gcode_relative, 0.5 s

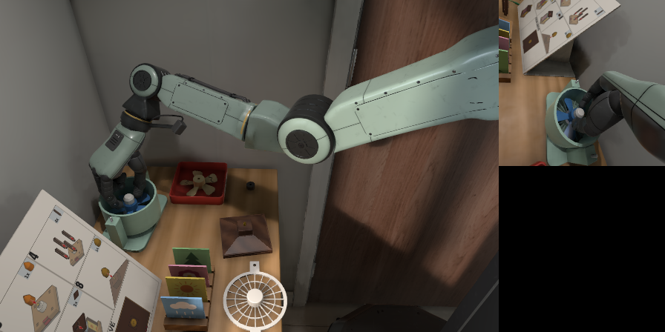R 765 -161 835, 1 0 -100, 68 73 1, 15, tips 19 32 149, 21 81 150, 8 52 90, -14 49 79. Base. Camera 468 411 1426, 3 -76 -65, -100 -4 0

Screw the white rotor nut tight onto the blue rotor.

G91 G1 X0.5 Y-0.3 Z-0.1 A-0.2 B0.2 C3.4 S14.6
